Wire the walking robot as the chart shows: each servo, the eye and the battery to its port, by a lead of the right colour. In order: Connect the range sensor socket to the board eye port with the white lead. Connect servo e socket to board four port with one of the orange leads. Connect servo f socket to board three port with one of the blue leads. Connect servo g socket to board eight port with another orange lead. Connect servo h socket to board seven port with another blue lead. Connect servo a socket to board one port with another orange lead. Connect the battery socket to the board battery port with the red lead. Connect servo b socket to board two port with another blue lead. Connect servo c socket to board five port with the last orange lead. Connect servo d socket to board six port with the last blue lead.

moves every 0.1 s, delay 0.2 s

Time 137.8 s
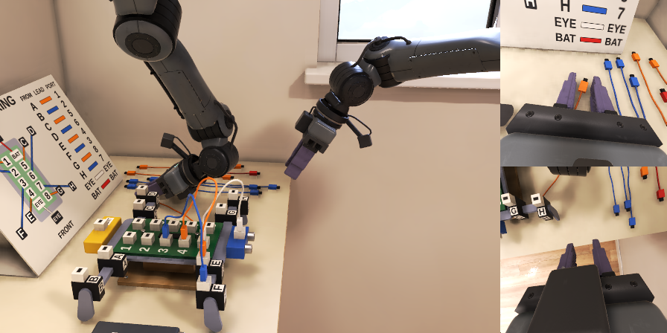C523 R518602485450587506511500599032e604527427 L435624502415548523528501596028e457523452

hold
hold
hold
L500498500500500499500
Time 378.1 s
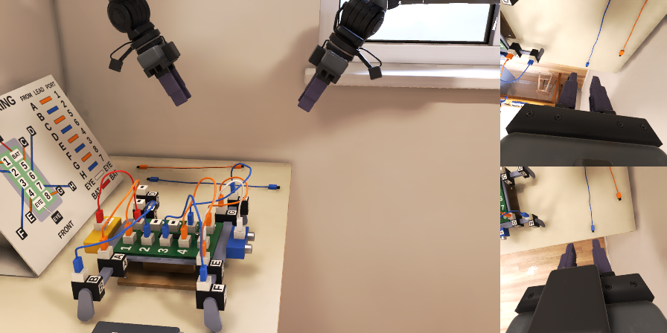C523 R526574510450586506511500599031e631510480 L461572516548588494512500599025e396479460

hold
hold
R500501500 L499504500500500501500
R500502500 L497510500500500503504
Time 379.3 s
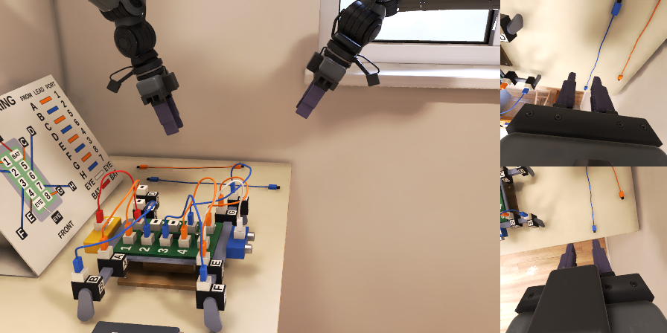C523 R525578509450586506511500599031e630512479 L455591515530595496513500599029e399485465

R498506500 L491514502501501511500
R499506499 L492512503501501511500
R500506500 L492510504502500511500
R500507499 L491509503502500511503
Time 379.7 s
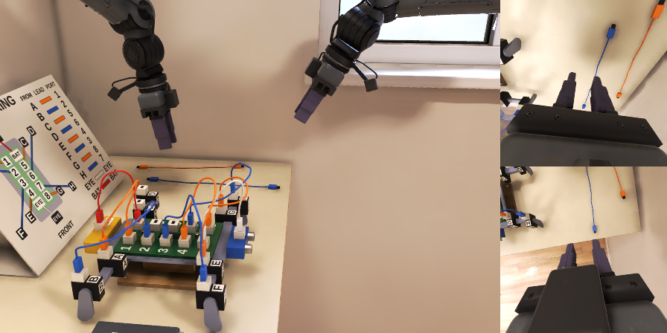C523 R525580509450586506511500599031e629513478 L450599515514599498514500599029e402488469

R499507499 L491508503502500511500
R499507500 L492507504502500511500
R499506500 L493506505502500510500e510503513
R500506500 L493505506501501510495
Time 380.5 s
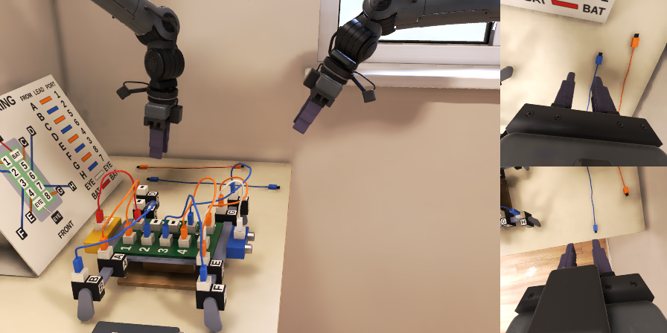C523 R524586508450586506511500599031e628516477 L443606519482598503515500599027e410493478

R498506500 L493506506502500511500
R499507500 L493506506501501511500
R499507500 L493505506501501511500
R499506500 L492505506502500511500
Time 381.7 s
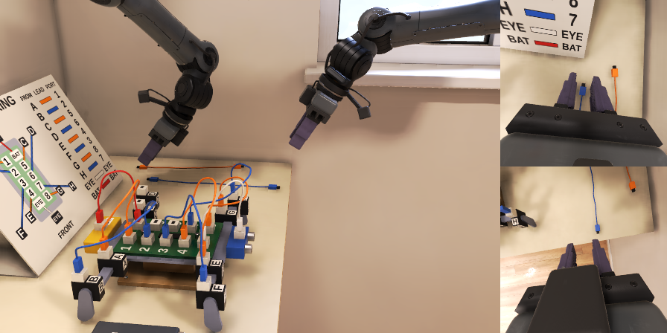C523 R522595507450586506511500599031e625519475 L433613529438578510517500599027e432505492

R499506500 L494504513502501511500
R498506499 L494504515502501511500
R499506499500500499500 L495506518501500511500
R499506500 L495507522501500510500
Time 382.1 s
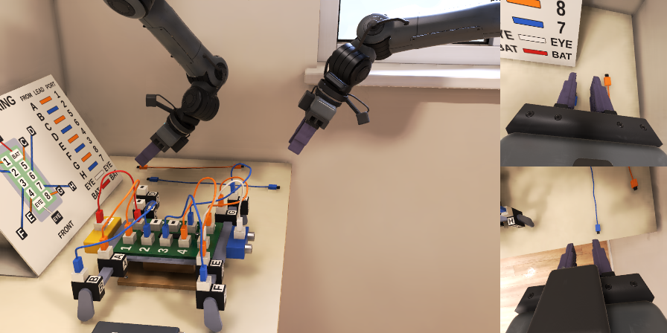C523 R522598508450586506511500599031e624521475 L429615534426566513517500599027e444511495

R499506500 L497505525502501509500
R499505500 L497504525502501508500
R500504499 L499503519501501506500
R501502500 L500502510501501504500
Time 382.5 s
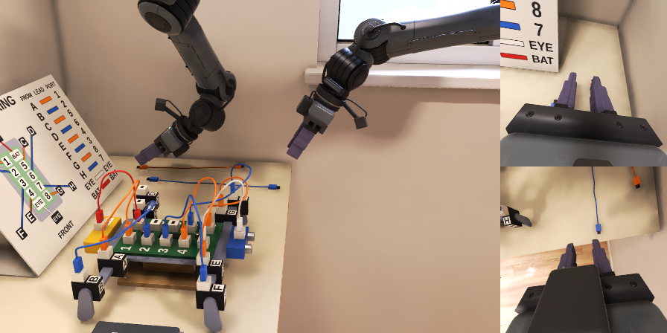C523 R521601507451587506511500599031e623522475 L427618543417554514517501599027e462519495

R500501500 L499501504
hold
hold
hold
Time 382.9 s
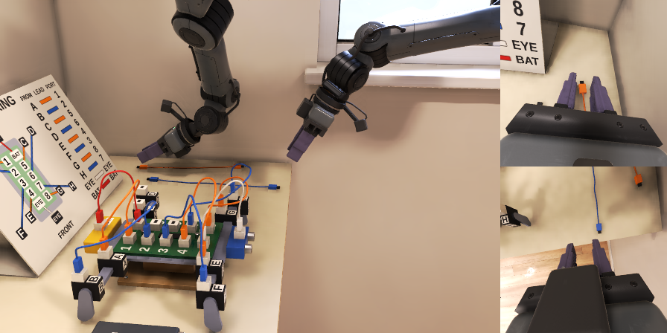C523 R521602507451587506511500599031e623522474 L426618548414548515518501598027e475525492

hold
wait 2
R500500499 L499500499
hold
hold
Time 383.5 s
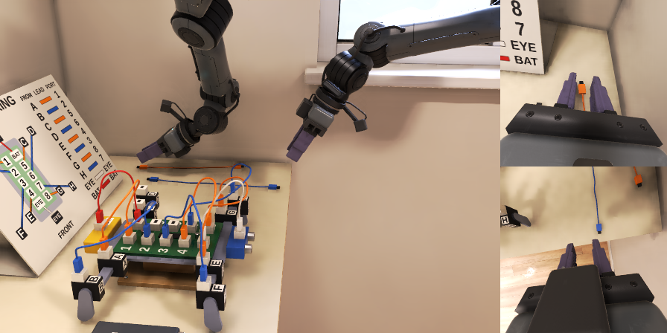C523 R521602507451587506511500599031e623522474 L426618549414548516518501598027e475525492

hold
L501502501500499500500e503502498
L500504501500498500500
L500506502500498499500
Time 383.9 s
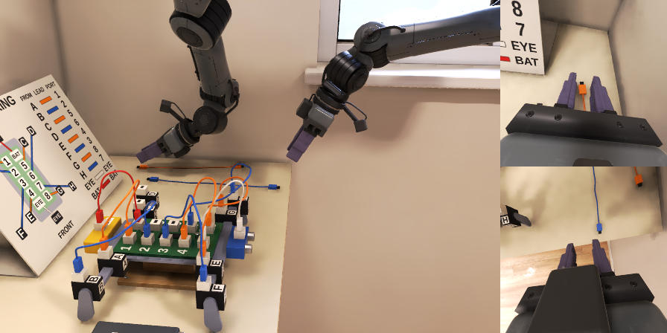C523 R521602507451587506511500599031e623522474 L426618549414548515518501598027e474524492

L500507502500497500500
L499508500500496500500
L499507498500496500500
L499505500500497500500
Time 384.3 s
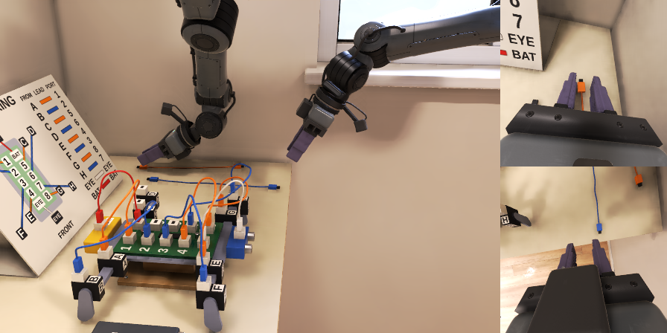C523 R521602507451587506511500599031e623522474 L426621549413548511513501599027e479526490

L499505500500497500500
L500504500500497500500
L499503500
hold
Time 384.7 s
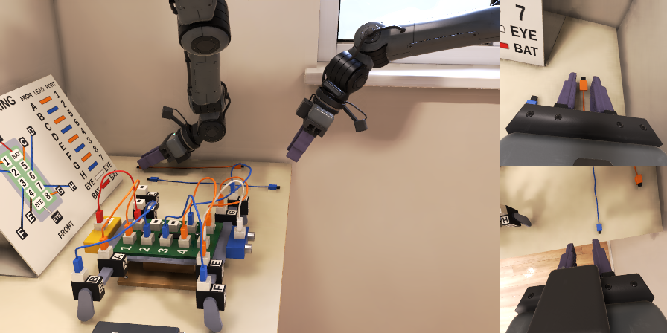C523 R521602507451587506511500599031e623522474 L426623549413548506508501600027e476527490

L500501500500500500500e493502498
hold
hold
hold
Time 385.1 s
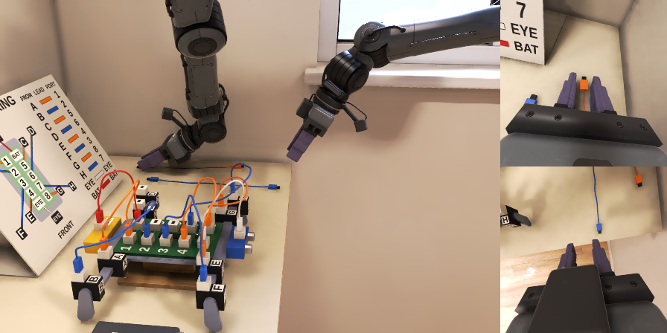C523 R521602507451587506511500599031e623522474 L426624549413548505507501600027e473528489

hold
L500500500500500500473
hold
hold
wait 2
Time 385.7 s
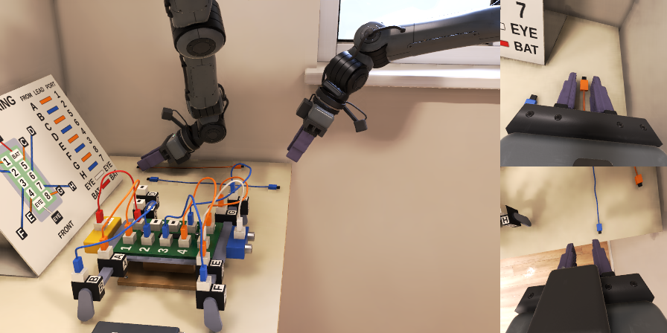C523 R521602507451587506511500599031e623522474 L426624549413548505507501600027e473528488

hold
hold
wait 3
L501499499500500499500
L502496497500500498500e500494506
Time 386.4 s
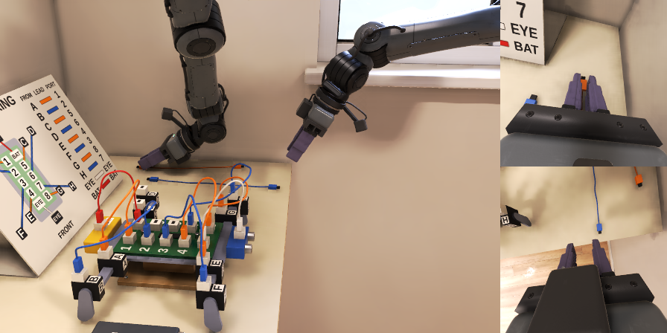C523 R521602507451587506511500599031e623522474 L426624549413548505507501600013e473528488

L503492494500500496500
L504488488500500494500
L503487483499499493500
L501489479498499492500e458486504
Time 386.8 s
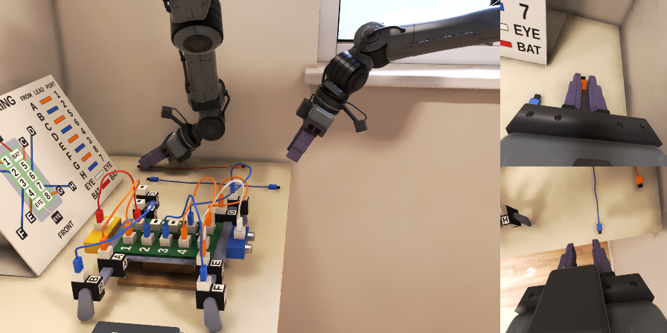C523 R521602507451587506511500599031e623522474 L427623547414551506508501600013e471526491

L503491482498499491500
L504492486498499490500
L505492491499499490500
L505492495499500490500
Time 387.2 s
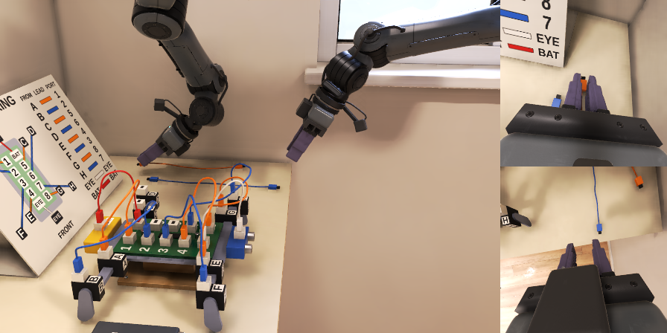C523 R521602507451587506511500599031e623522474 L428618540421561506508501600013e453520492

L505493497499500490500
L505494497499500490500
L505495498499500490500
L505495498499500490500
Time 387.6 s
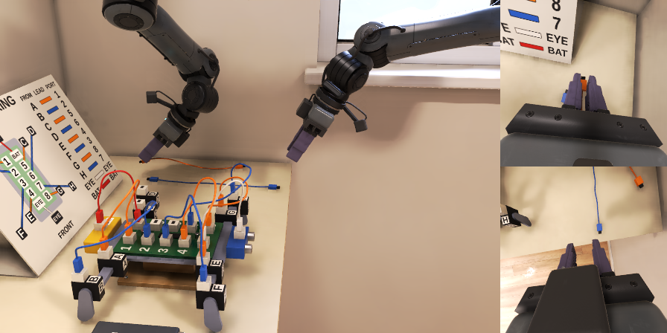C523 R521602507451587506511500599031e623522474 L430614537431572504508501600013e441515491

L505494498499500490500
L505494499499500490500
L505495499499501491500
L505495499499501491500
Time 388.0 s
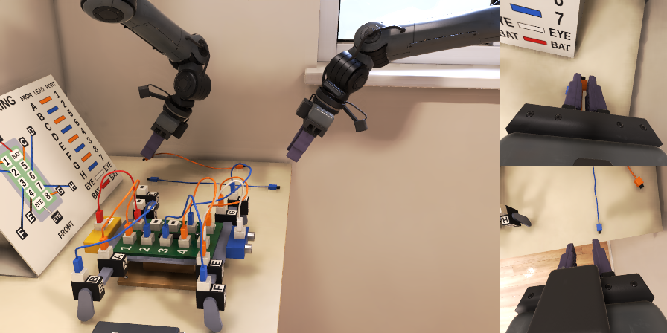C523 R521602507451587506511500599031e623522474 L433612536442582503508502600013e432512488

L505495498499500490500
L505495498499500490500
L505495498499500490500
L505495498499500490500
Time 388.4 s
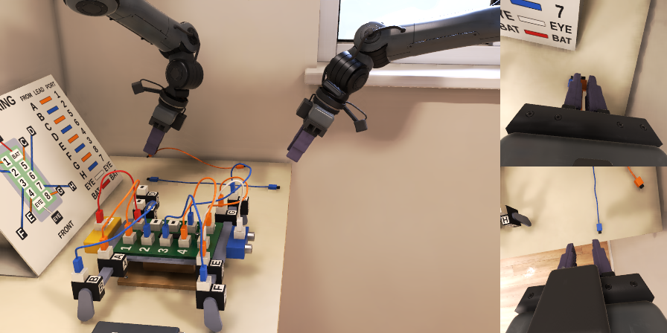C523 R521602507451587506511500599031e623522474 L435610535455589502509502600013e425509485

L505495498499500490500
L505495498499500491500
L505495499499500491500
L505495499499501490500
